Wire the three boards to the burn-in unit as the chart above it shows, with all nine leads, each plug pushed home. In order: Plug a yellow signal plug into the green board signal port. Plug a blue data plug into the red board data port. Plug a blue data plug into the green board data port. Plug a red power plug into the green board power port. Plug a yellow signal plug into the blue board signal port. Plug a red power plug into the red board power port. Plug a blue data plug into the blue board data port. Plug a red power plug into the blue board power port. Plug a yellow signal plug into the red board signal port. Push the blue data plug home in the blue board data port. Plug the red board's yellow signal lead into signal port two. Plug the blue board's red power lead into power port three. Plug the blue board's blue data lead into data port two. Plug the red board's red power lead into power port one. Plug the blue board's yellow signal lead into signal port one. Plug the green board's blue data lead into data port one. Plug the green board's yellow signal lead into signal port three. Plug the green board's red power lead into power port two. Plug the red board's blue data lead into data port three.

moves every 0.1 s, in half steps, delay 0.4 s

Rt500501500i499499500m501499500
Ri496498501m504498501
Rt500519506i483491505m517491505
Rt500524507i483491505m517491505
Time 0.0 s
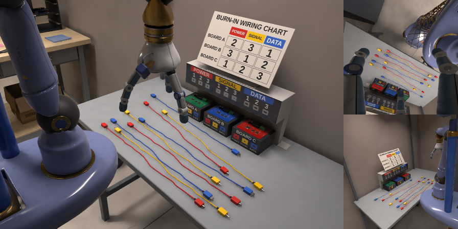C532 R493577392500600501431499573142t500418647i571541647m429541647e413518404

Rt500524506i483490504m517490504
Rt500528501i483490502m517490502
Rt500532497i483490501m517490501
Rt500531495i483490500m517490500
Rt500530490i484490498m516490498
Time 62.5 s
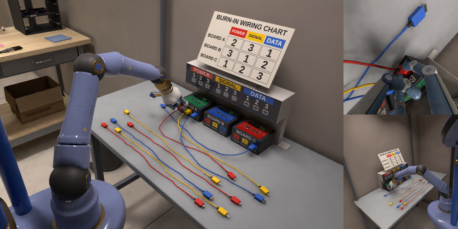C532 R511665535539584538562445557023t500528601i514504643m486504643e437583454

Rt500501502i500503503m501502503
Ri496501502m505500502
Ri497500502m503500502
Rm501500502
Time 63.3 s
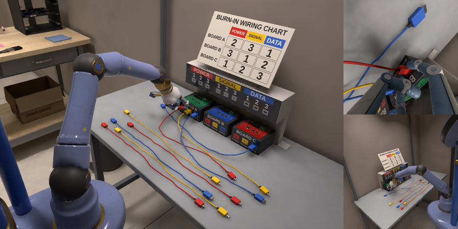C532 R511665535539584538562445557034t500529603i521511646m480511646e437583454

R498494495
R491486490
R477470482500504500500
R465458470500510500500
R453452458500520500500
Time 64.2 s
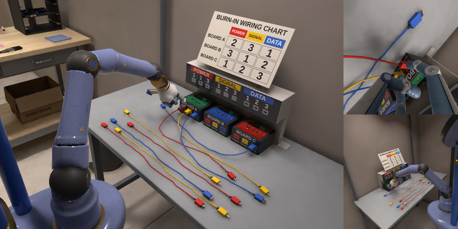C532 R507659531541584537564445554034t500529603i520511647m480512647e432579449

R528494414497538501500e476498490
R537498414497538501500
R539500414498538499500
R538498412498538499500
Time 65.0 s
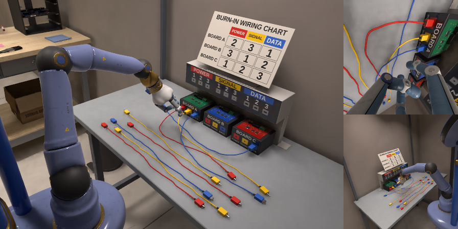C532 R507651499552584513583446516034t500529603i520511647m480512647e416573439

R540498413498536499500
R540500413498536499500
R539500414497538501500
R538500416497538501500
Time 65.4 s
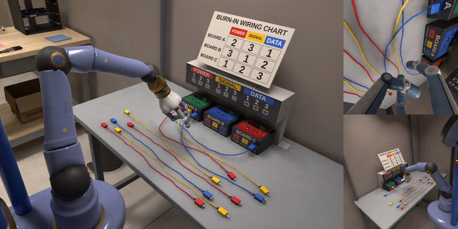C532 R516651477553585497584447490034t500529603i520511647m480512647e417574440

R541504415498536499500
R539512414500536500500
R537522418500536500500
R534528430498532499500
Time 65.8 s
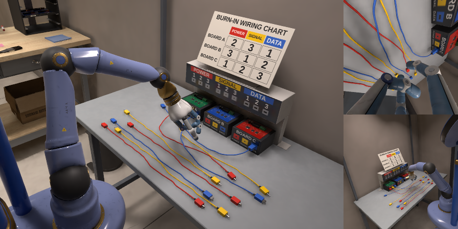C532 R525651458549585481579447468034t500529603i520511647m480512647e421575443

R531530439498528499500
R522526453500522500500
R515522465500516500500
R509514478500510500500
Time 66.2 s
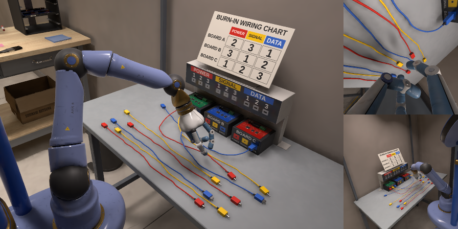C532 R532654442543585471569448451034t500529603i520511647m480512647e428577447

R506508487500508500500
R503504493
R502502496
hold
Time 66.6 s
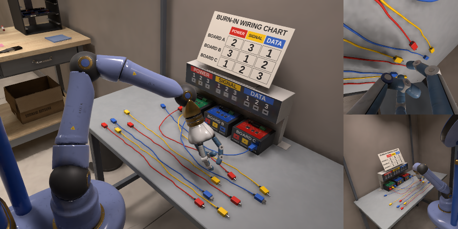C532 R537659431538585463560447440034t500529603i520511647m480512647e436581452

hold
hold
R499514502497504503500
R498532504495506507500
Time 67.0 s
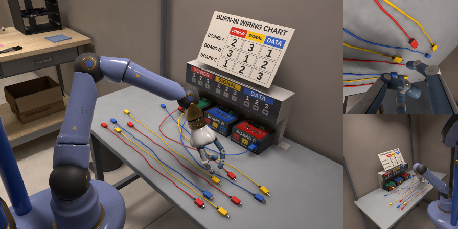C532 R538661429536585462558447438034t500529603i520511647m480512647e438582453

R500544504492506508500
R501546503495506507500
R499536502
R500520500e503514512
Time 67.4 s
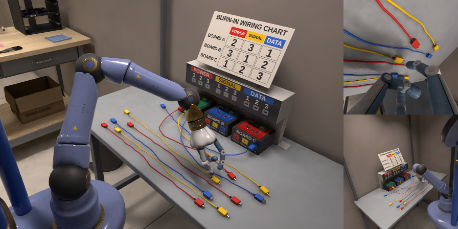C532 R537664429533585459558447438034t500529603i520511647m480512647e439585455

R498508499e499508508
Re499502502
R500500500
hold
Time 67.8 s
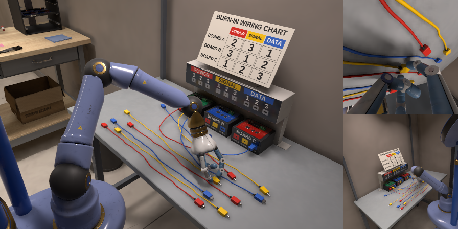C532 R537671430530585456557447437034t500529603i520511647m480512647e443589458

Ri493496501m508496501
Ri486492493m514492493
Ri485492493m514492493
Ri486492492m514492492
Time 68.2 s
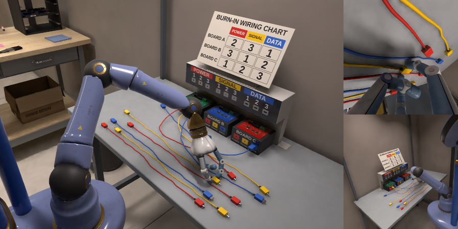C532 R537672430530585456557447437034t500529603i520511647m480512647e442590460

Ri485495492m516495492
Ri484496492m516497492
Rm516499492
hold
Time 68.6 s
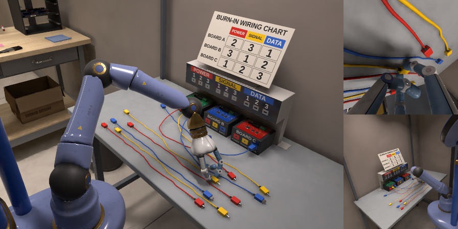C532 R537672430530585456557447437024t500529603i515506645m485505645e442590459

Rt500500499
hold
hold
R499492502
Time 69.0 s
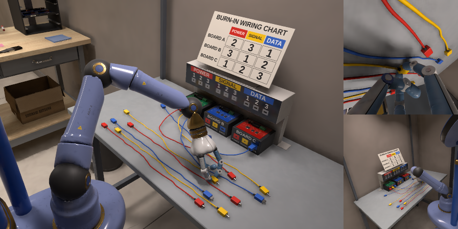C532 R537672430530585456557447437023t500529602i515505645m486504644e442590459

R497480503500498500500
R491460507500490500500
R484444511498480499500
R480440515498470499500
R481444520500464500500
R483454525500462500500
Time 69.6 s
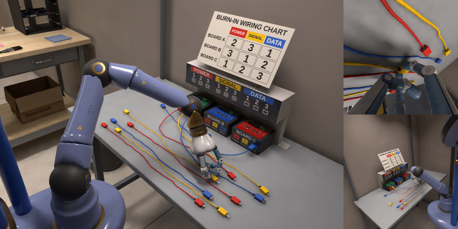C532 R537669430531585457558447438023t500529602i515505645m486503644e440587458

R484468532501464498500
R489480545501464498500
R491490551498462499500
R495498557498462499500
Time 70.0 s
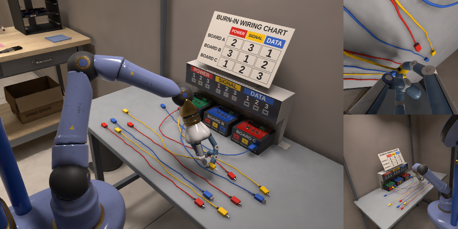C532 R534658434539585464569447451023t500529602i515505645m486503644e432580450

R494504559501462498500
R496504559503462499500
R494504559503462499500
R496504559501462498500
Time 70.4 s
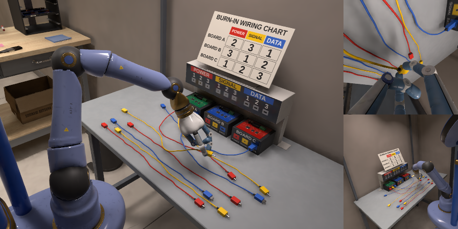C532 R531653443548584476579446472023t500529602i515505645m486503644e426574442

R496504559501460498500
R498502560501460498500
R497502558501462498500
R497504558502462501500
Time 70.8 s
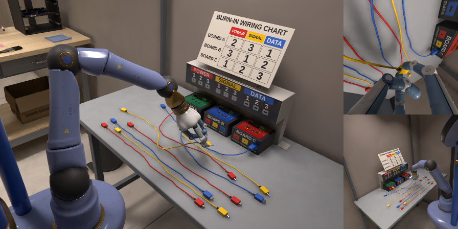C532 R530654456554584491584446494023t500529602i515505645m486503644e426571436

R499506558502462501500
R505508554503462499500
R508512551503462499500
R518518545501460498500
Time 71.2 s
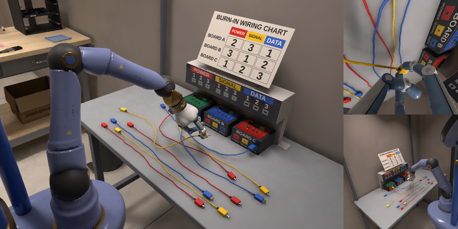C532 R529655471555583508580444521023t500529602i515504645m486503644e431568431

R524524541501460498500
R526530535502464501500
R527530529502468501500
R524524519502474501500
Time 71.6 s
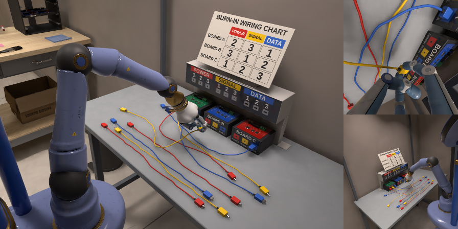C532 R531657483551583524571444542023t500529602i515504645m486503644e439568429

R520518513503480499500
R514512508503486499500
R508508506500492500500
R504506502500496500500
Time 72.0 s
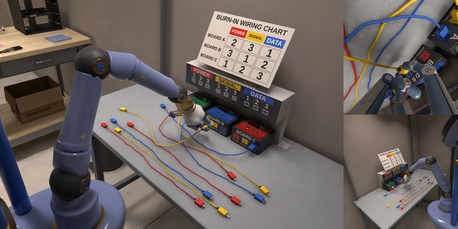C532 R536663491544582536558444559023t500529602i515504645m486503644e451570429

R502504501
R500500500502498501500
hold
hold
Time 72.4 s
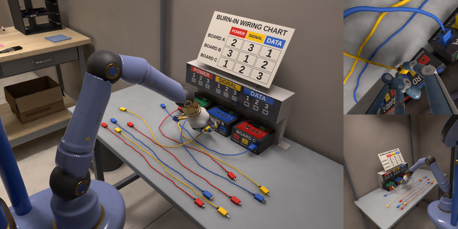C532 R538665493541582540552443564023t500529602i515504645m486503644e456572428

R500500500
hold
hold
R505498504501502503500
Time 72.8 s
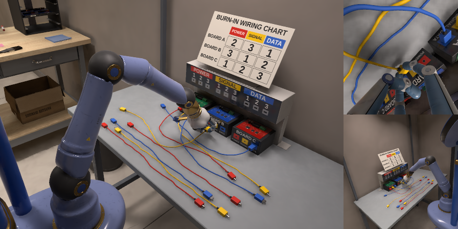C532 R539666493541582541552443564023t500529602i515504645m486503644e457571428

R509494508504504506500
R512494512504504506500
R510496511505502504500
R510498511
R509500508
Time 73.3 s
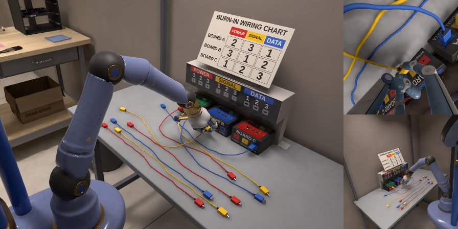C532 R540665494539582541554443562023t500529602i515504645m486503644e457572428

R509500508
R511500509
R514500513
R515500515
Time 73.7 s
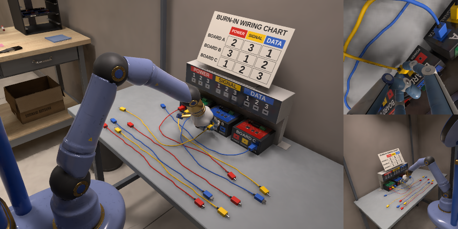C532 R542665496538582543555443561023t500528602i515504645m486503644e460573429

R516500518
R518498519
R518500519
R517502516
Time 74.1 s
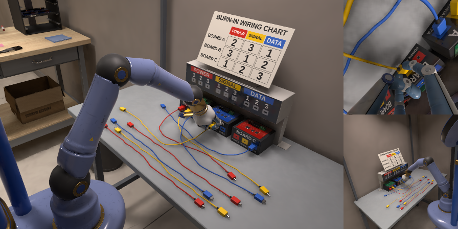C532 R544665498538582542556443561022t500529602i515502644m487501642e461575431

hold
hold
hold
hold
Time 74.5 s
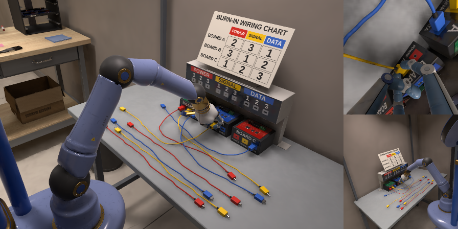C532 R547664500538582542556443561022t500529602i515498643m487497641e463577433

R501502503
R495502496
R492502494
R493500495
hold
R498500499
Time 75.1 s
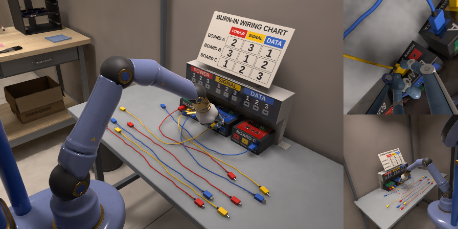C532 R547664500538582542555443561022t500529602i515498643m487497641e463577433

hold
hold
Rt500499498i503503499m497503499
Ri507504499m493504499
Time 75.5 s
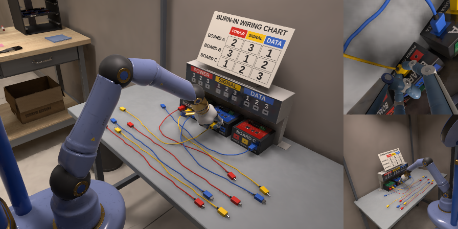C532 R545665499538582543555443560022t500528602i515503645m486502643e462576432

hold
Ri508504499m493504498
Ri503504501m494506501
Rt500500501i500503503m498505504
Ri497502503m504502503
Rt500501502i497501502m504500503
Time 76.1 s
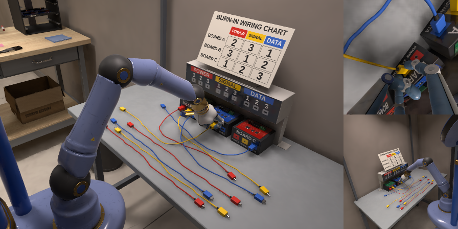C532 R545665499538582543555443560029t500528600i520506644m481505642e462576432

Rm502500502
Rm500501502
hold
hold
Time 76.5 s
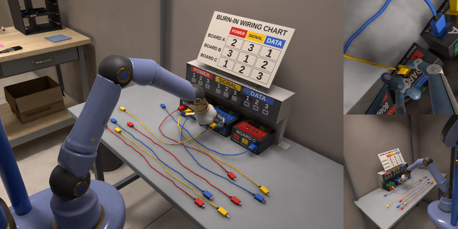C532 R545665499538582543555443560034t500528601i522511646m479511645e462576432

R495492496m501501500
R490482489500502500500m501502500
R476468479499508502500m501501500
R463456469499514502500
R456454461500522500500m500499500
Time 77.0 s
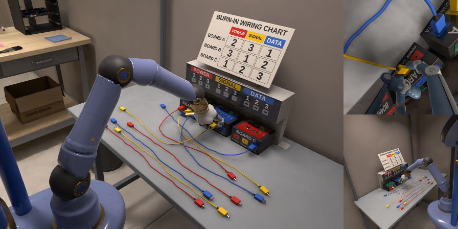C532 R545665499538582543555443560034t500529602i520511647m480511647e462576432

R453458453500532500500
R463468449499538502500
R477476442499540502500
R495486435499538502500
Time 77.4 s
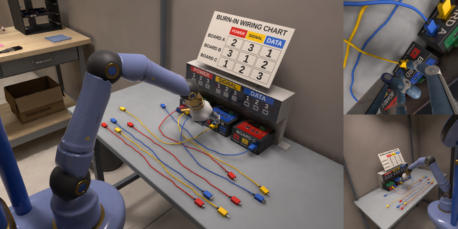C532 R538656493542582539561443555034t500529602i520511647m481512647e451570427

R507494429497538501500
R515498426497540501500e479498504
R516498426499540502500e482500507
R519498425499538502500
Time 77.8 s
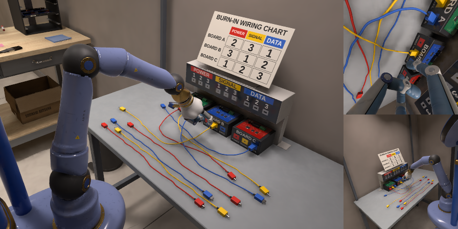C532 R533651482549582528573443538034t500529602i520511647m481511647e442566423

R520500424497538501500
R520500424497540501500
R519500425499538502500
R519498425499538502500
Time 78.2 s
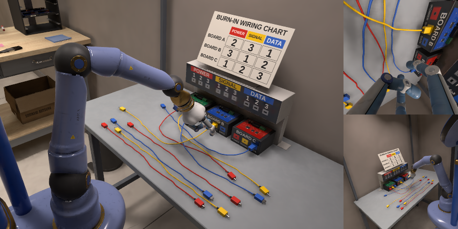C532 R536651466554583514582444516034t500529602i520511647m481511647e437565422

R520498424497538501500
R519498425497538501500
R519502425499538502500
R521506426500538500500
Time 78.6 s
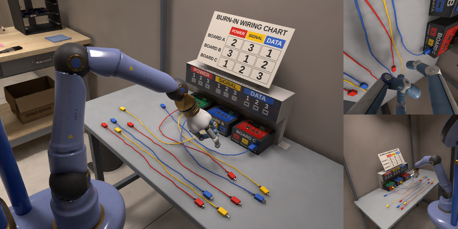C532 R540651449554584498584446493033t500529602i520511647m481511647e436565423

R522510429498538499500
R519516430497538501500
R518522432499538502500
R518526438500536500500
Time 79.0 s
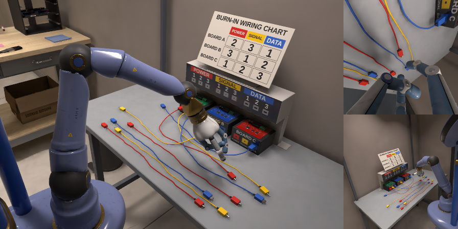C532 R544651433550585483579447470034t500529602i520511647m481511647e438567427

R517528444500532500500
R513526455499524502500
R510520467500518500500
R506510481500512500500
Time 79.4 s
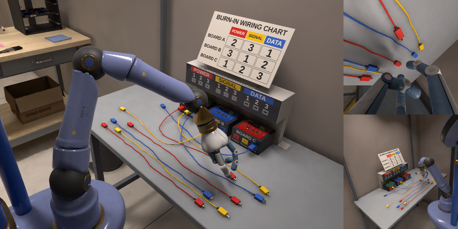C532 R548656416542585468567447447034t500529602i520511647m481511647e446573437

R503506488500506500500
R501504492500504500500
hold
hold
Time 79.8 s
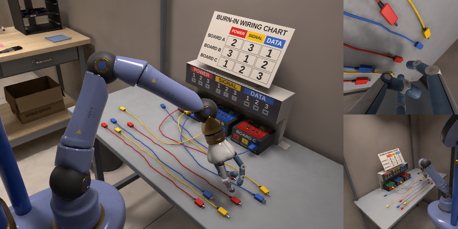C532 R550660409537585462559448439034t500529602i520511647m481511647e452576440

hold
R500508500
R499520502
R499534502
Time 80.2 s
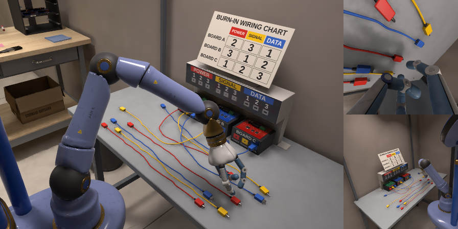C532 R550661407535585461558448437034t500529602i520511647m481511647e453577440

R499542502
R499538502
R499530502
R498518499
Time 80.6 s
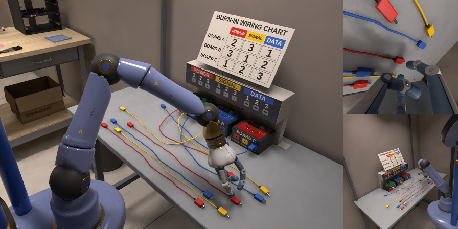C532 R550664408535585461558448437034t500529602i520511647m481511647e454578441

R500512500
hold
hold
hold
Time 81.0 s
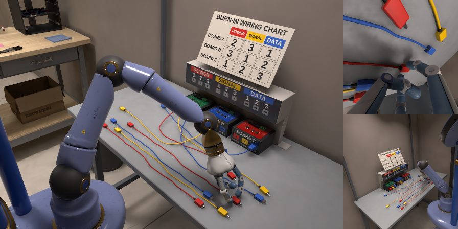C532 R550671408535585461557447437034t500529602i520511647m481511647e457581444

hold
Ri492496500m507496501
Ri485492493m514492493
Ri485492493m514491493
Ri486493492m514492492
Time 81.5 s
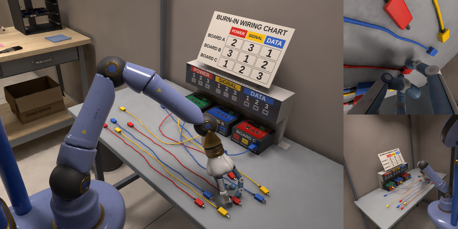C532 R550672408535585461558448437034t500529602i520511647m481511647e457581444

Ri484495492m515494492
Ri484497492m516496492
hold
Ri484498492
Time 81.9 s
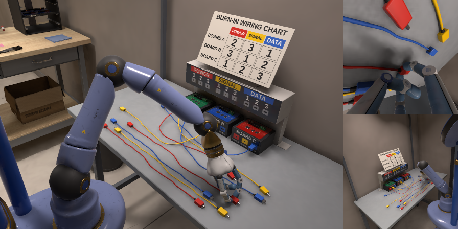C532 R550672408536585461557447437024t500529602i515505645m485506645e457581444

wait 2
R500492500
R497480503
R490460509500492500500
R486442513501480498500
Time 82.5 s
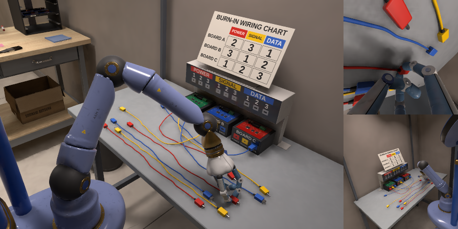C532 R550672408536585461558447437023t500529602i514505644m485505645e457581444

R479434517499470497500
R480440522499466497500
R484454532500464500500
R491468542500462500500
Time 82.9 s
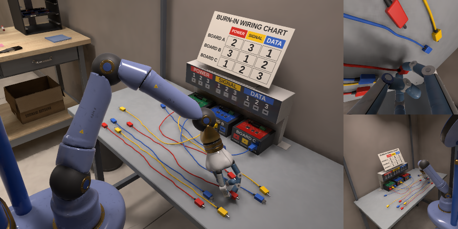C532 R549666409537585463560447440023t500529602i514504644m485504645e454578442

R497484553499462497500
R500496561499462497500
R502502566501464498500
R504502567501462498500
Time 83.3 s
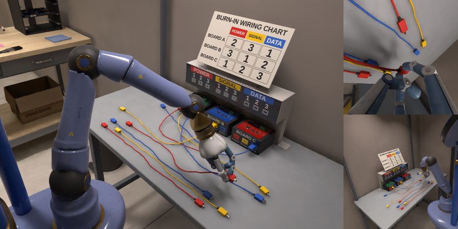C532 R545654417548584476574446460023t500529602i514504644m485504645e441568428

R504504567501462498500
R504504567501462498500
R506504568503462499500
R506504568503462499500
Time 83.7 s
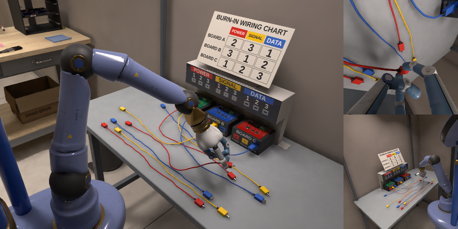C532 R546654429554584488581445479023t500529602i514504644m485504645e440566424

R506504566501462498500
R506504566501462498500
R509506565501460498500
R513510560501460498500
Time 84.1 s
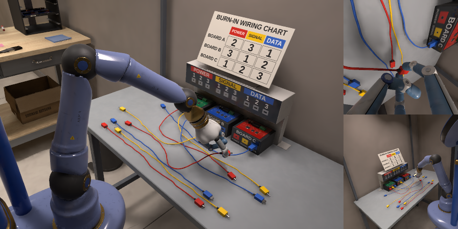C532 R547655446556583506583444505023t500529602i514504644m485504645e443566421

R518518555503462499500
R523524549503462499500
R530528541503464499500
R533530534503468499500
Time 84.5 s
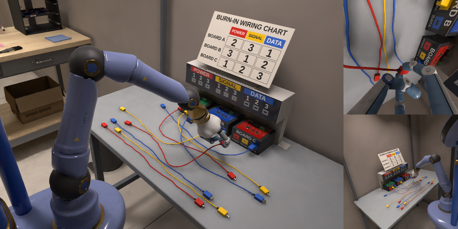C532 R549656459554582519578443526023t500529602i514504644m485504645e447566420

R528528525503474499500
R521522518501480498500
R513516510500486500500
R508510506502492501500
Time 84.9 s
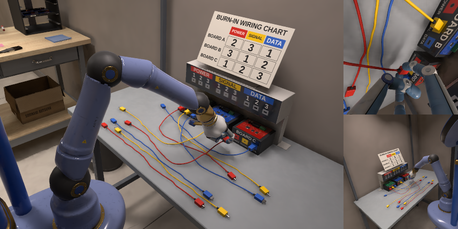C532 R554661469548582533568442545023t500529602i514504644m485504645e458569420

R506506502
R502502501501498498500
R499500502
hold
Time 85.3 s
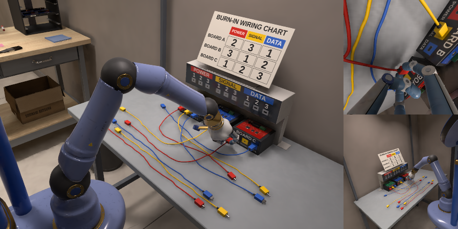C532 R558665473543581539561442553023t500529602i514504644m485504645e467573419

hold
R507498505497500501500
R510496511496500500500
R512498514
R510498511498500499500
